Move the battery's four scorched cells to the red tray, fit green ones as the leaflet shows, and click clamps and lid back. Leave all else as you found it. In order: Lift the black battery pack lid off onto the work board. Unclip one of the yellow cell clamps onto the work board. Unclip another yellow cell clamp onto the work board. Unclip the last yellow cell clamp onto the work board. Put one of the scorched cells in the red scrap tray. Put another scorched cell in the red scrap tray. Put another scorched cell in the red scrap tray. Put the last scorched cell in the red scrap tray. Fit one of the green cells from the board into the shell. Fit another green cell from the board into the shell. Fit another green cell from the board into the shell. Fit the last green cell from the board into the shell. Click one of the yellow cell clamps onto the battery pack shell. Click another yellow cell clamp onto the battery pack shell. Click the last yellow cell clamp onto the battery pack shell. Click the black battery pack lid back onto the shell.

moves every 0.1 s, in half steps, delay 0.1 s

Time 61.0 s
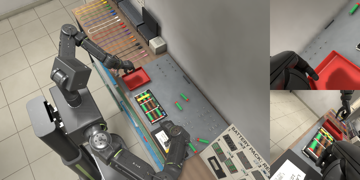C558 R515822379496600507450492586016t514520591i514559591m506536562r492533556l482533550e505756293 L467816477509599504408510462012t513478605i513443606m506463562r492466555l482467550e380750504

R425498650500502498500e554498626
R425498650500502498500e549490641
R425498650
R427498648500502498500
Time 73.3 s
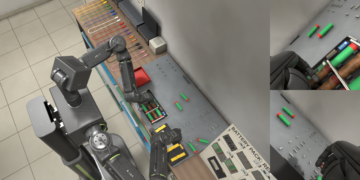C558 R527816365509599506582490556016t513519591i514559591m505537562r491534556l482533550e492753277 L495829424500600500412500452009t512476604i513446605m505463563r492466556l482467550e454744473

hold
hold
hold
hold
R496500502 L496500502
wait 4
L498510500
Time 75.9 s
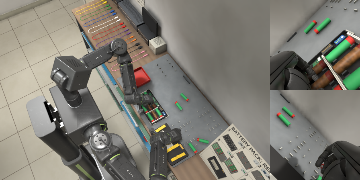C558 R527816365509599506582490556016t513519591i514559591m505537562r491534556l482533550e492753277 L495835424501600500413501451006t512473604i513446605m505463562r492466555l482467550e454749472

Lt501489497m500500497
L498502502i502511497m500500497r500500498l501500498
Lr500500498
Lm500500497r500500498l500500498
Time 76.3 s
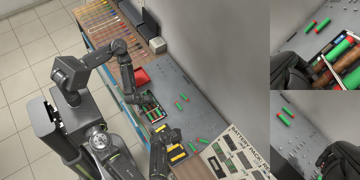C558 R527816365509599506582490556016t513519591i514559591m505537562r491534556l482533550e492753277 L495835424501600500413501451005t513472604i513446605m505463558r492466553l483467548e454749472

hold
L498500502m500500497r500500498l500500498
L498494502
L498482502e500480500
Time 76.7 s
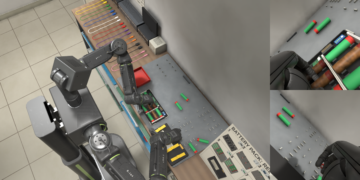C558 R527816365509599506582490556016t513519591i514559591m505537562r491534556l482533550e492753277 L495835424501600500413501451005t513472604i513447605m505463555r492467551l482467546e454749472

L498466500m500499498r500499498l500499498
L498454500
L496450500
L496460502
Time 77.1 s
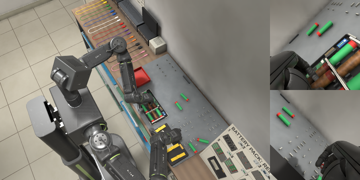C558 R527816365509599506582490556016t513519591i514559591m505537562r491534556l482533550e492753277 L495830424501600500413501451006t513472604i513446605m505462553r492466548l482466544e454746473

L496474500r499499499l500499499
hold
L498494500
hold
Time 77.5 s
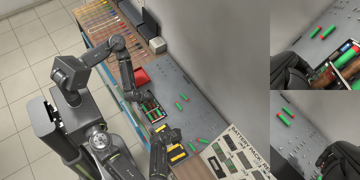C558 R527816365509599506582490556016t513519591i514559591m505537562r491534556l482533550e492753277 L494826424501600500413501451006t513472604i513446605m505462553r491465548l482465543e453743474

hold
L496498504
L495488514
L492478531
L489476563e459472541
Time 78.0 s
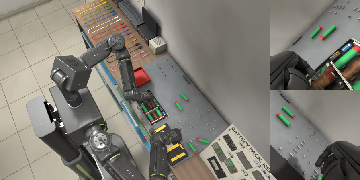C558 R527816365509599506582490556016t513519591i514559591m505537562r491534556l482533550e492753277 L494826425501600500413501451006t513472604i513446605m505462553r491465547l482465543e453742474

L483482594e435470565
L478490626e414472577
L475494646e387490593
L474496656500500502500e361522603
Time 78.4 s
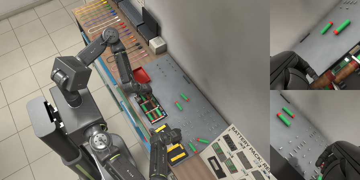C558 R527816365509599506582490556016t513519591i514559591m505537562r491534556l482533550e492753277 L492823439501600500413501451006t513472604i513446605m505462553r491465547l482465543e444738483

L472500661e347550598
L472506659e348556582
L471516651e360552561
L477534620e404544535
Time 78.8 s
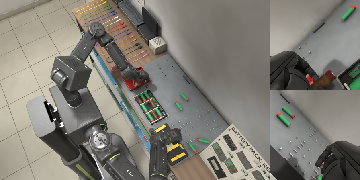C558 R527816365509599506582490556016t513519591i514559591m505537562r491534556l482533550e492753277 L489823464500600500413500452006t513472604i513446605m505462553r491465547l482465543e422743498

L482552584e447540518
L489558545e480532506
L494554521
L496536506
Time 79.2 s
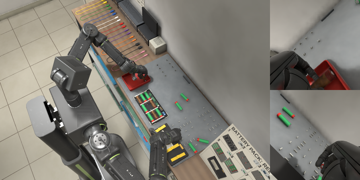C558 R527816365509599506582490556016t513519591i514559591m505537562r491534556l482533550e492754277 L487831477500600500413500451006t513472604i513446605m505462553r491465547l482465543e411749502

hold
hold
Lt502490497r500499499
hold
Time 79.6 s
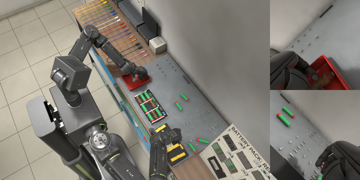C558 R527816365509599506582490556016t513519591i514559591m505537562r491534556l482533550e492753277 L486834478500600500413500451006t513472604i513446605m505462553r491465547l482465543e411752502

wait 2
Lt501492498i501509498
Lt500497499i500503499
Lt500501500i500499500
Lt500501500i500499500
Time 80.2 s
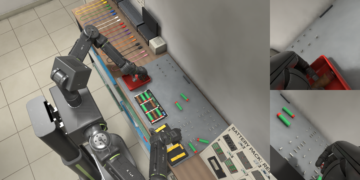C558 R527816365509599506582490556016t513519591i514559591m505537562r491534556l482533550e492753277 L486834478500600500413500451006t513473604i513446605m505462553r491464547l482465542e411752502

L498500500t500502500i500498500
Lt500502500i500498500
hold
Lt500502500m500500501r500500501l500500501
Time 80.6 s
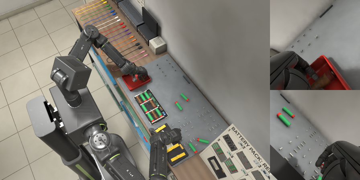C558 R527816365509599506582490556016t513519591i514559591m505537562r491534556l482533550e492753277 L486834478500600500413500451010t513475604i513444605m505462553r491464547l482465542e411752502

Lt500502500m500501504r500501503l500501503
Lt500502500m500500505r500503504l501503503
L498496500m500500505r500501505l500501503
L498478500m500500505
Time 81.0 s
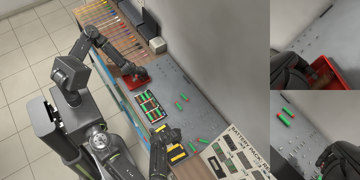C558 R527816365509599506582490556016t513519591i514559591m505537562r491534556l482533550e492753277 L486834478500600500413500451012t513477604i513443605m505463557r491466550l482467545e411752502

L498456500i499500500m500501503r500500502l500500502
L498442500m500501503r500500502
L498440500m500500502
L498456500r500500502l500500501
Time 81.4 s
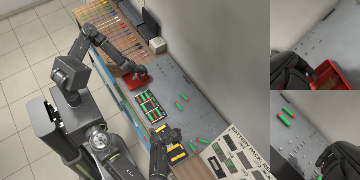C558 R527816365509599506582490556016t513519591i514559591m505537562r491534556l482533550e492753277 L486828478500600500413500451012t513478604i513443606m506464561r491466553l482467547e409750502

Lr500500502l500500501
Ll501500501
Ll501500501
Ll501500501
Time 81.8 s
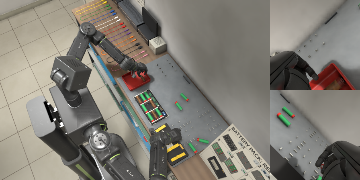C558 R527816365509599506582490556016t513519591i514559591m505537562r491534556l482533550e492753277 L486824478500600500413500451012t513478604i512443606m506463562r491466555l482467549e408747503

Ll500500501
L500498496t500498500i500503500l500500501
L503492482t500497500i501505499e514494497
L507486461t500499500i500503500e528488494
L517486429t500498500i500504499e555492486
L524490398t501494498i501507498m500500498r500500498l500500499e579498478
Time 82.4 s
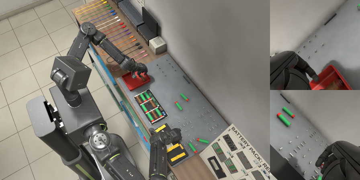C558 R527816365509599506582490556016t513519591i514559591m505537562r491534556l482533550e492753277 L487823476500600500413500451009t513476604i513446605m506463562r491466555l482467550e409747502

L532494369t500500501i500499500m500500501r500501500l500500501e607508462
L535496349t500501501m500500501r500500501e624514446
L540496335500502498500t499503501r500500501l500500501e639508427
L539498329498502498500e653478398
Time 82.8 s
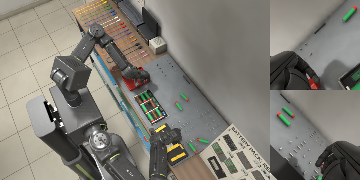C558 R527816365509599506582490556016t513519591i514559591m505537562r491534556l482533550e492753277 L491822458500600500413500451007t513475604i513448605m506463562r492467555l482467550e424747497

L541498326e657450372
L539500331e644454359
L536500339e618478365
L531502353e594490368
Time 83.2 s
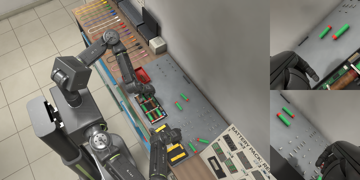C558 R527816365509599506582490556016t513519591i514559591m505537562r491534556l482533550e492754277 L498822432500600500412500452009t513476604i513446605m506463563r492466556l482467550e447742480

L523510382e570496388
L516520417e548504416
L508526451e528512448
L502528478
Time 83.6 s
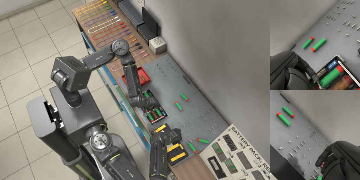C558 R527816365509599506582490556016t513519591i514559591m505537562r491534556l482533550e492753277 L503824411500600500412500452009t513476604i513446605m506463563r492466556l482467550e460741462

L497524492
L496518498
hold
L498506500
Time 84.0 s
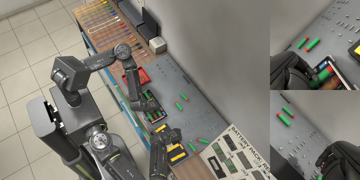C558 R527816365509599506582490556016t513519591i514559591m505537562r491534556l482533550e492753277 L503828408500600500412500452009t513476604i513446605m506463563r492466556l482467550e462744458

hold
hold
hold
hold
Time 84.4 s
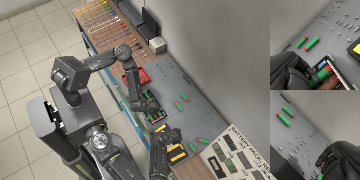C558 R527816365509599506582490556016t513519591i514559591m505537562r491534556l482533550e492753277 L503829408500600500412500452009t513476604i513446605m506463563r492466556l482467550e462744458

L496512502
L496526502502500500500
L496538502
L498538500
L498528500
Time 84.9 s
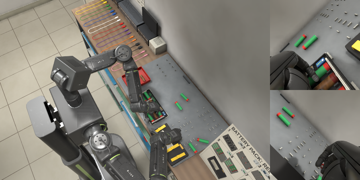C558 R527816365509599506582490556016t513519591i514559591m505537562r491534556l482533550e492753277 L503832408500600500412500452009t513476604i513446605m506463563r492466556l482467550e462747458

L498516500
hold
Lt500503500
Lt500503501
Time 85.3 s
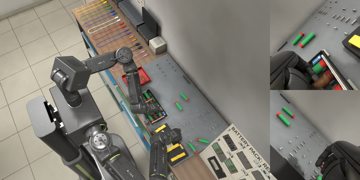C558 R527816365509599506582490556016t513519591i514559591m505537562r491534556l482533550e492753277 L503835408500600500412500452007t512474604i513446605m506463563r492466556l482467550e463749457

Lt500504501
Lt500501501i500501500
L496502502t501496499i501505499m500500499r500500499l501500499
L496500500t501491497i501509497m500500497r500500497l501500498
Lt501490497i501511497
Lt501490497i502511497m500500497l501500498
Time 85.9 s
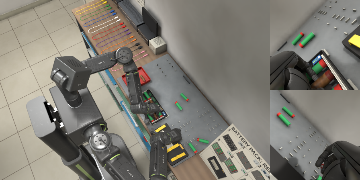C558 R527816365509599506582490556016t513519591i514559591m505537562r491534556l482533550e492753277 L503835409500600500412500452006t513473604i513447605m506463561r492466554l482467549e463749457

Lm500500497r500500498l501500498
Lt501490497r500500498
L498496500
L498490500m500500497r500500498l500500498
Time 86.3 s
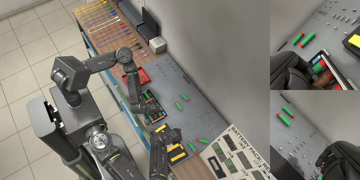C558 R527816365509599506582490556016t513519591i514559591m505537562r491534556l482533550e492753277 L503835408500600500412500452005t513473604i514447605m506463558r492466552l483467547e463749457

L498474500e500480498
L498458502e496466506
L498450502m500500498r500500498l500500498e496462504
L498450502
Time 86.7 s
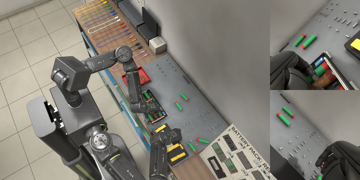C558 R527816365509599506582490556016t513519591i514559591m505537562r491534556l482533550e492754277 L503831408500600500412500452005t513473604i514447605m506463555r492467550l482467545e462747457

L496464500
Lm500499498r500499499l500499499
hold
hold
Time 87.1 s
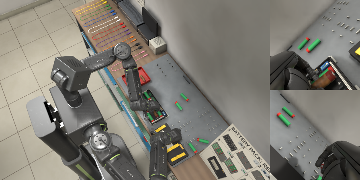C558 R527816365509599506582490556016t513519591i514559591m505537562r491534556l482533550e492753277 L503826409500600500412500452006t513473604i514447605m506462553r492466548l482467544e462742458

L498498500
Lr500499499l500499499
L496498502
L493488515
L486480533
L473478564
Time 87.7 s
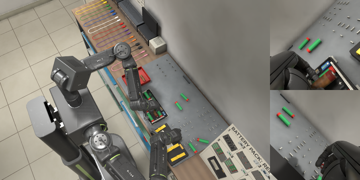C558 R527816365509599506582490556016t513519591i514559591m505537562r491534556l482533550e492753277 L503825409500600500412500452006t513473604i514447605m506462552r492465547l482465543e461742459

L461484593e452472578
L449490622e433470595
L441494643e414470607
L435496653500500502500e396474612
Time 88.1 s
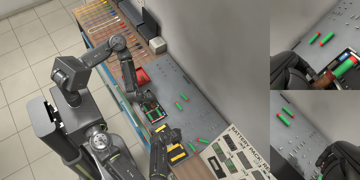C558 R527816365509599506582490556016t513519591i514559591m505537562r491534556l482533550e492753277 L497823424501600500412501452006t513473604i514447605m506462552r492465547l482465542e455738469

L432498656e376492616
L432500656e349524624
L434504655e323556622
L437506653e313572602
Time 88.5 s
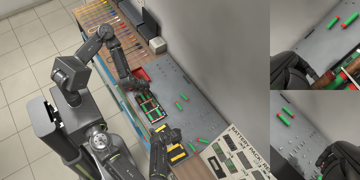C558 R527816365509599506582490556016t513519591i514559591m505537562r491534556l482533550e492753277 L488823448500600500412500452006t513473604i514447605m506462552r492465547l482465542e437736488

L441514647t502490497r499499500e323572574
L451532616e365562546
L464550583e417552520
L479560546e463540509
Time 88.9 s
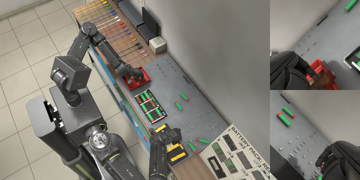C558 R527816365509599506582490556016t513519591i514559591m505537562r491534556l482533550e492753277 L480826469500600500412500452006t513473604i514447605m506462552r491464547l482465542e410747502

L490556521e490538501
L494538506e498526500
hold
hold
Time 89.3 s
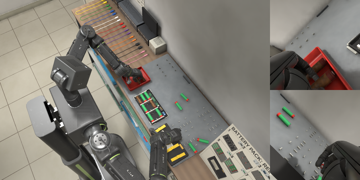C558 R527816365509599506582490556016t513519591i514559591m505537562r491534556l482533550e492753277 L478834473500600500412500452006t513473604i514447605m506462552r491464547l482465542e405753503

hold
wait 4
L500498498
hold
hold
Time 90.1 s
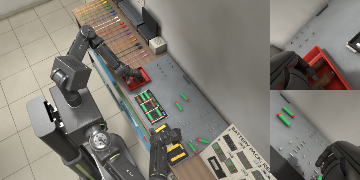C558 R527816365509599506582490556016t513519591i514559591m505537562r491534556l482533550e492753277 L478834473500600500412500452006t513473604i514447605m506462552r491464547l482465542e405753503

hold
L498500500t501492498i500508498
Lt500497499i500503499
Lt500501500i500499500
Lt500501500i501499500
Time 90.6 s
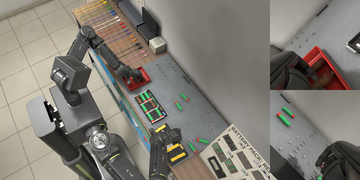C558 R527816365509599506582490556016t513519591i514559591m505537562r491534556l482533550e492753277 L478834473500600500412500452006t513473604i513447605m506462552r491464547l482465542e405753503

Lt500502500i501498500
Lt500502500
hold
Lm500501502r500500501l500500501
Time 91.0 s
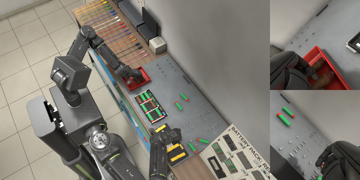C558 R527816365509599506582490556016t513519591i514559591m505537562r491534556l482533550e492753277 L478834473500600500412500452010t513475604i514444605m506462552r491464547l482465542e405754503

Lt500502500i499499500m500501505l500501503
Lr500502505l500502505
L498496498m500500505r500501503l500501504
L498484500m499500505r501503504l500500502
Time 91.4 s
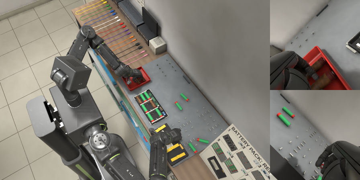C558 R527816365509599506582490556016t513519591i514559591m505537562r491534556l482533550e492753277 L478834473500600500412500452011t513477604i513443605m506463556r491465549l481466545e405753503

L498470500r500502503l501500501
L498456500m500501503r500501503l501500501
L498448500m500500502r500499503l501501503
L498448500r500499501
